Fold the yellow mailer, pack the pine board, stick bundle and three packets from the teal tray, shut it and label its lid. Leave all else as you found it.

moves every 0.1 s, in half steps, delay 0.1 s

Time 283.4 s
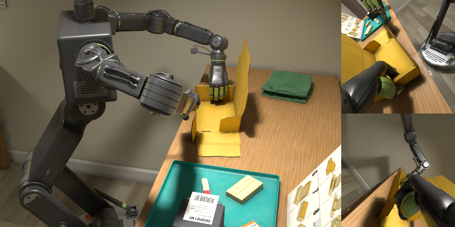C530 R513703586520592535493466594000t521544580i517548625m506544575r490540567l477539560e493625485 L542716654501598518507482598004t516464624i522445625m505445625r487446621l473447609e482651704

R498538499498498499500
R500538500
R499522502
R499506502
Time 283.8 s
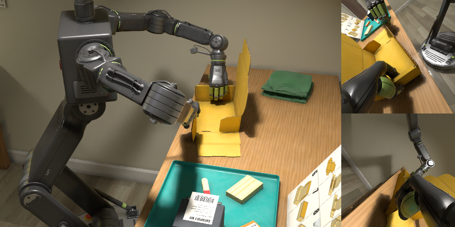C530 R513709586521592534492466594000t521544580i517548625m506544575r490540567l477539560e494631485 L542716654501598518507482598004t516464624i522445625m505445625r487446621l473447609e482651704

hold
R497498500
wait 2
L499498502
R497498503 L497498503
hold
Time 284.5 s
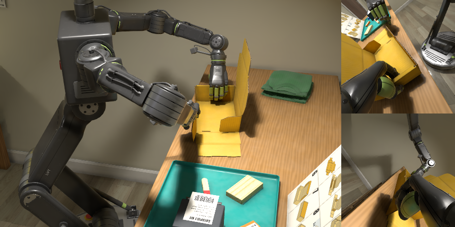C530 R513709586521592534492466594000t521544580i517548625m506544575r490540567l477539560e494632485 L542716655501598518507482598004t516464624i522445625m505445625r487446621l473447609e482651704

hold
hold
R503496497499498502500
R510492495497496503500
R515492495497496503500
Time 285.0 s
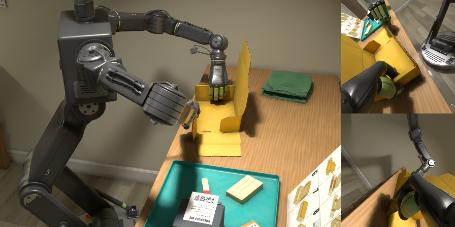C530 R514709585519592534491467594000t521544580i517548625m506544575r490540567l477539560e495629486 L542716655501598518507482598004t516464624i522445625m505445625r487446621l473447609e482651704

R517494493
R519496493500498503500
R522496493
R524496497500502500500
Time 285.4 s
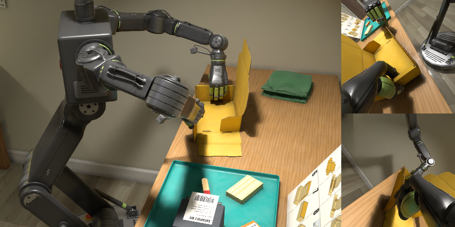C530 R518708584517593534490467594000t521544580i517548625m506544575r490540567l477539560e496626488 L542716655501598518507482598004t516464624i522445625m505445625r487446621l473447609e482651704

R527496502
R530496508498504499500 Lt501475489i498514494m500508496
R529496515498506499500
R527496521500508500500
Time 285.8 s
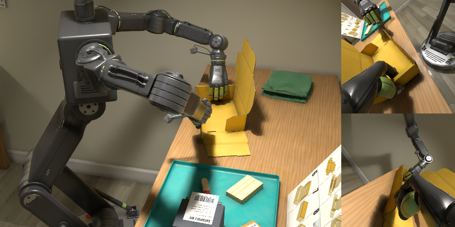C530 R524708585518593533493468594000t521544580i517548625m506544575r490540567l477539560e499626490 L542716655501598518507482598004t517464624i522444625m504446624r488448620l473447609e482651704

R526496525500508500500 Li498515494r501500500
R521496531500506503500
R512496535500504506500
R508496533500504506500
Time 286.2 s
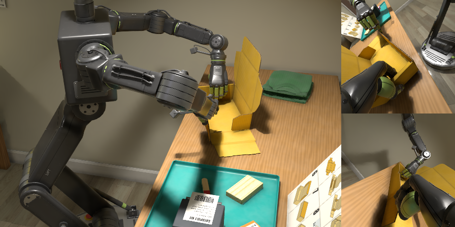C530 R530707591518593532498468595000t521544580i517548624m506544575r490540567l477539560e504626496 L542716655500598518507482598004t517463624i519443625m504446624r489448620l473447609e482651704

R502496531501504508500 Lt500476490r499499500
R499496528501502511500
R496498526500500513500
R495498522501500511500
